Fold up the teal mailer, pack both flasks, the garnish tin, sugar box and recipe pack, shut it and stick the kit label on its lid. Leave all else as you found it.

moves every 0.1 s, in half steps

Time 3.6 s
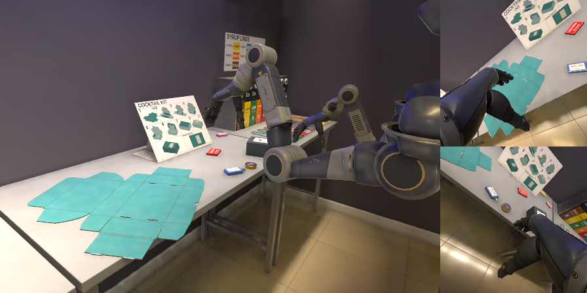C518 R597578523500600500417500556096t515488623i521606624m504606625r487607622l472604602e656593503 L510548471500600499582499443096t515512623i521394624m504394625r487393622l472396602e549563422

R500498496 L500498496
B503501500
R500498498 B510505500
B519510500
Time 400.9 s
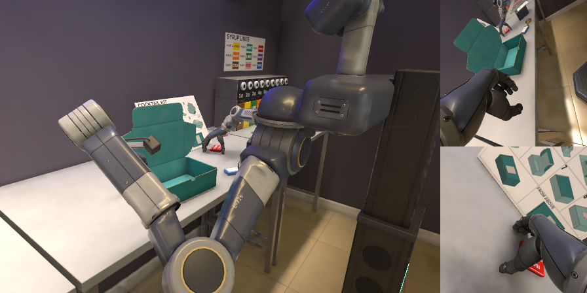C518 R499616595498600500402498522085t515496624i521597625m504596625r488597622l472597606e573560531 L455576397501600508484508402029t515475624i521431626m504431625r488430621l473428609e497572331

R502488496m500501500e502486500 L502484500e500482500
R502472496e500472498 L502470500e500470502
R502458496t500499500e500460500 L502458498e498460502
R504448496t500499500e502458500 L504450498e494454499
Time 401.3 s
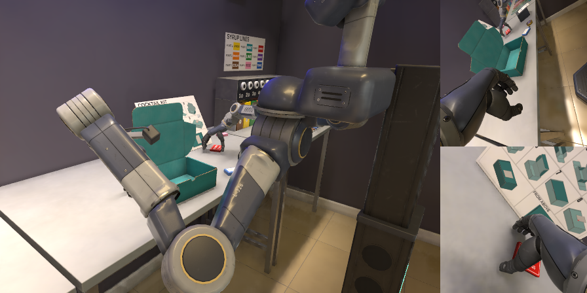C518 R499611595498600500402498522084t515498624i521597625m504597625r488597622l472597606e574555531 L455570397501600508484508402029t515475624i521431626m504431625r488430621l473428609e497566331

R504448498e500460500 L504450498e494454499
R504458498e498462500 L502458498e496460502
R504466498e496462498 L502466500e498464502
R502464496e498462500 L502464500e498464502
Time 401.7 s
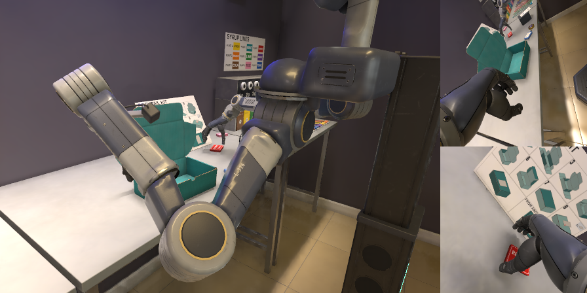C518 R499602595498600500402498522085t515497624i521597625m504597625r488597622l472597606e574547531 L455560397501600508484508402029t515475624i521431626m504431625r488430621l473428609e496557331

R502462496e498462500 L502464498e498464502
R504464498e496462498 L502464498e498464502
R504462496e496462498 L502464500e498464502
R502460496e496458498 L502462500e498462502
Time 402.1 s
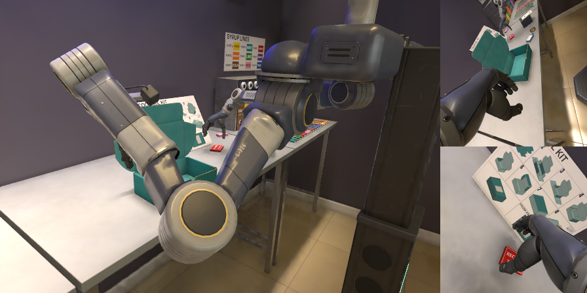C518 R499594595498600500402498522085t515497624i521597625m504597625r488597622l472597606e574539531 L455552397501600508484508402029t515475624i521431626m504431625r488430621l473428609e496549331

R502462498e496458500 L502462500e498460502
R502464498e496462498 L504464498e498464502
R502464498e496464498 L504464498e498466502
R504466496e496464498 L502466498e498468502
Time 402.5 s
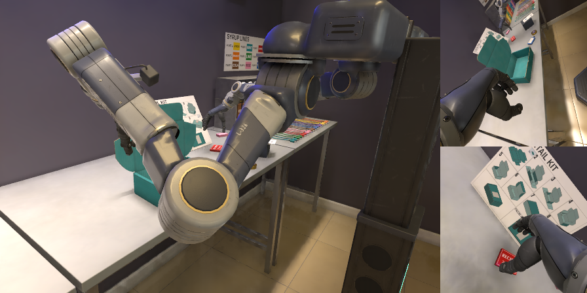C518 R499586595498600500402498522085t515497624i521597625m504597625r488597622l472597606e574531532 L455544397501600508484508402029t515475624i521431626m504431625r488430621l473428609e497542331

R504472496e494462497 L502472500e502470504
R504482496e492470497 L502484500e504478504
hold
hold
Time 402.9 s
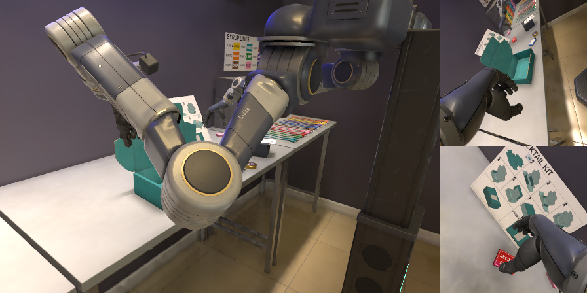C518 R499582595498600500402498522085t515497624i521597625m504597625r488597622l472597606e574525531 L455541397501600508484508402029t515475624i521431626m504431625r488430621l473428609e497537331

R502498498
hold
hold
hold
R506498497
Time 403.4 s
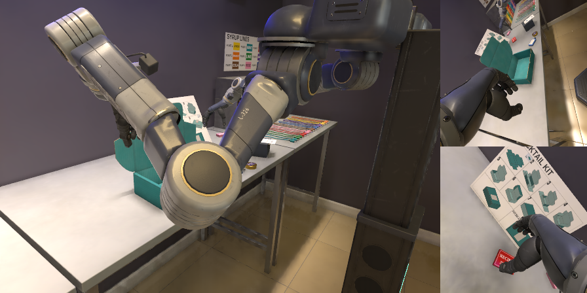C518 R499582595498600500402498522085t515497624i521597625m504597625r488597622l472597606e573525531 L455541397501600508484508402029t515475624i521431626m504431625r488430621l473428609e497537331

R506498497500502500500 B501499501
R507498495 B501498502
R507498495 B501497503
R511500495 L504498500 B501496503
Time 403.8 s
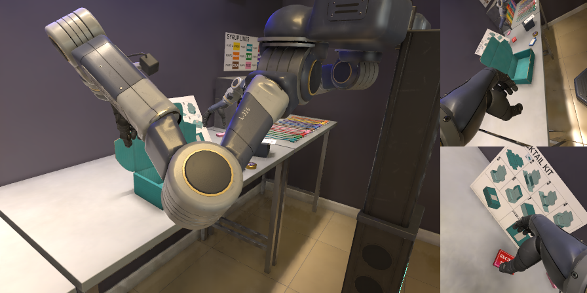C518 R499582595498600500403498522085t515497624i521597625m504597625r488597622l472597606e575528532 L455541397501600508484508402029t515475624i521431626m504431625r488430621l473428609e498537332

R511498495500502500500 B502495503
R511498495 B502495504
R511500493 B502495505
R511498491500502502500 B502494505
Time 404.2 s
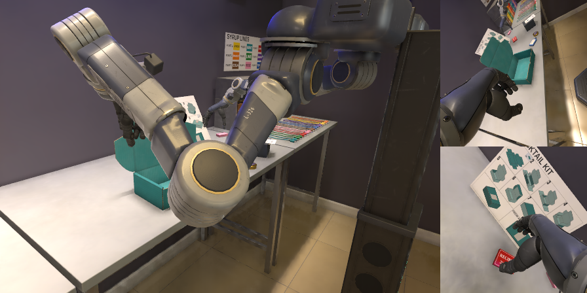C518 R499582595498600500402498522085t515497624i521597625m504597625r488597622l472597606e578531534 L456541398501600508485508401029t515475624i521431626m504431625r488430621l473428609e500537333

R513496489 B503493505
R515500490500502500500 B503493506
R515500492500504500500 B503492507
R513500489 B503491508
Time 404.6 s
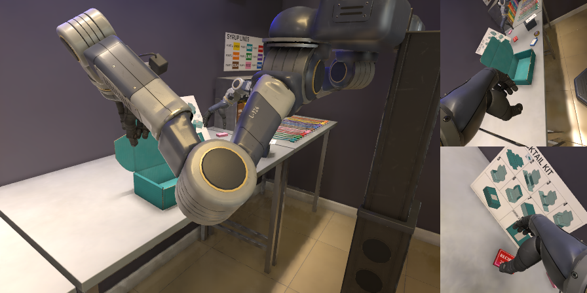C518 R499582595497600500403497522085t515497624i521597625m504597625r488597622l472597606e582535537 L458541399501600508487508401029t515475624i521431626m504431625r488430621l473428609e502537334

R515498490500502500500 B504491508
R517498490500504500500 B504491508
R517498490 B504490509
R517500488498504500500 B504489509
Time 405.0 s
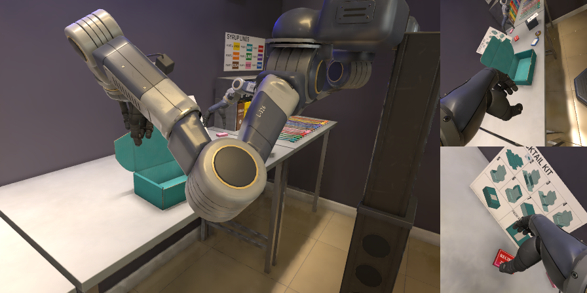C518 R499582595497600501403497522085t515497624i521597625m504597625r488597622l472597606e585539541 L460541400501600508490508401029t515475624i521431626m504431625r488430621l473428609e506537336

R519498488 B504489510
R522500486500504500500 B504488510
R520498486500504500500 B505488510
R520498486500504500500e522510498 B505487511
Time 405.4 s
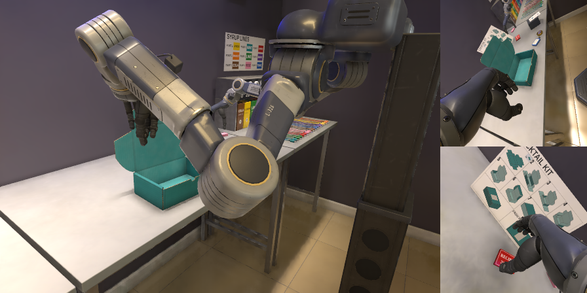C518 R499582594497600500403497522085t515497624i521597625m504597625r488597622l472597606e588543545 L462541401500600508493508401029t515475624i521431626m504431625r488430621l473428609e510537339

R519500488500504500500 B505487511
R522500484500504500500 B506487512
R524498484500506500500 B506486512
R522498484500506500500 B506486512
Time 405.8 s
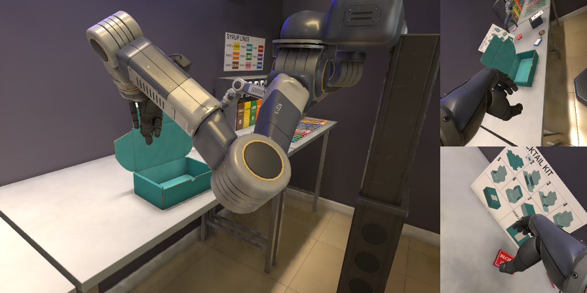C518 R499582594497600501403497522085t515497624i521597625m504597625r488597622l472597606e591547551 L464541403500600508496508400029t515475624i521431626m504431625r488430621l473428609e515537343

R522500484498504500500 B506486512
R524500484498504500500 B506485513
R524498484500504500500 B505484513
R526500485500506500500 B506485513
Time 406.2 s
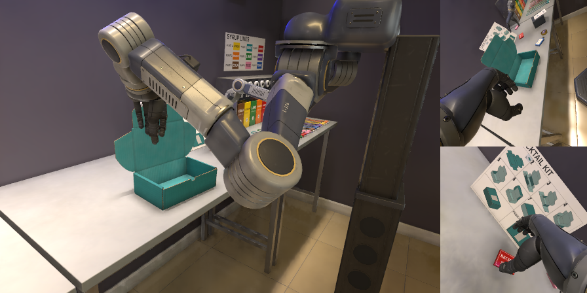C518 R499582594497600500402497522085t515497624i521597625m504597625r488597622l472597606e593551555 L467541405500600508500508400029t515475624i521431626m504431625r488430621l473428609e520537347

R526498485500506500500 B506485513
R522500482500506500500 B506484514
R522500482 B506484514
R526498483500504500500e521512494 B507484514
